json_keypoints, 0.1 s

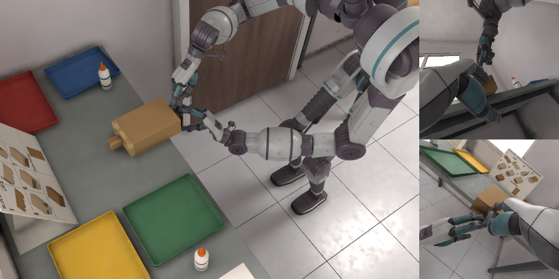R 589 -261 840, 7 2 -100, 96 27 7, 0, tips 45 96 117, 41 137 149, 7 50 80. L 616 -222 746, 79 -59 -14, -12 8 -99, 100, tips 21 2 154, 30 -118 155, 6 -118 155. Base. Camera 1064 711 2030, -31 -50 -81, -87 49 3
{"right": {"points": [580.6, -263.5, 959.2, 579.5, -263.8, 838.8, 598.7, -258.5, 840.3], "thumb": [44.6, 95.9, 117.2], "index": [40.9, 136.8, 149.5], "middle": [7.3, 49.9, 80.4]}, "left": {"points": [521.3, -150.9, 763.2, 609.5, -217.1, 686.9, 623.5, -226.7, 805.3], "thumb": [21.5, 1.9, 153.5], "index": [29.5, -118.1, 154.8], "middle": [5.9, -118.0, 154.7]}, "base": [0.0, 0.0, 0.000]}

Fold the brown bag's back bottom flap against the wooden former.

{"right": {"points": [590.0, -256.9, 986.1, 589.9, -257.3, 865.7, 609.1, -252.0, 867.4], "thumb": [44.6, 95.9, 117.1], "index": [39.8, 139.0, 147.8], "middle": [7.3, 49.9, 80.3]}, "left": {"points": [521.8, -151.6, 764.1, 610.4, -217.6, 688.0, 624.0, -227.4, 806.5], "thumb": [21.5, 1.8, 153.5], "index": [29.5, -118.3, 154.8], "middle": [5.9, -118.8, 154.3]}, "base": [-0.1, 0.0, 0.000]}
